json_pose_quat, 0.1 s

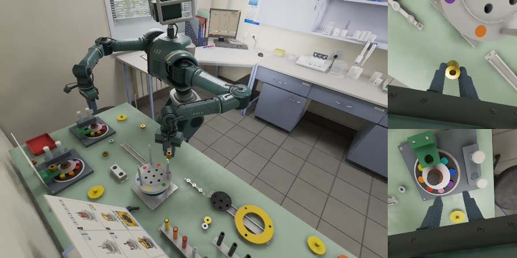R 488 53 129, 1 1 -100, 40 -92 0, 39. L 200 473 92, 0 1 -100, 81 -59 0, 25. Base. Camera 387 1051 739, -36 -69 -63, -91 41 7
{"right": {"position": [0.488, 0.053, 0.129], "rotation": [0.003, -0.979, -0.202, -0.005], "gripper": 0.039}, "left": {"position": [0.200, 0.473, 0.092], "rotation": [0.003, -0.890, -0.455, -0.004], "gripper": 0.025}, "base": [0.000, 0.000, 0.000]}

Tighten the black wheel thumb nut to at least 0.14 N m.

{"right": {"position": [0.472, 0.010, 0.121], "rotation": [0.003, -0.979, -0.202, -0.002]}, "left": {"position": [0.225, 0.448, 0.126], "rotation": [0.000, -0.893, -0.450, -0.003], "gripper": 0.017}}
